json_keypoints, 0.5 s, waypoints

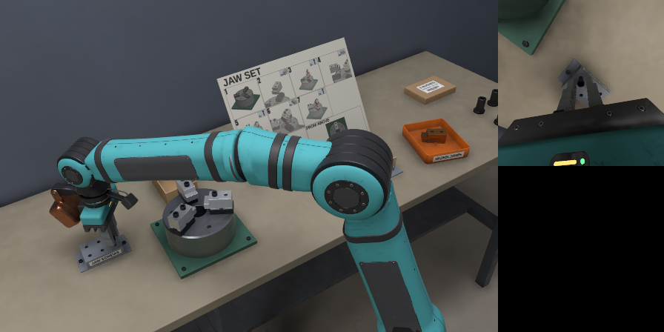R 737 290 56, 0 0 -100, -60 80 -1, 20. Camera -68 611 858, 56 -55 -62, -74 -67 -7
{"arm": {"points": [736.0, 290.0, 176.3, 748.6, 273.5, 56.5, 724.5, 305.6, 56.2]}}

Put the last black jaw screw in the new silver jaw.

{"arm": {"points": [736.9, 289.5, 194.3, 743.4, 282.1, 74.3, 729.7, 297.0, 74.4]}}
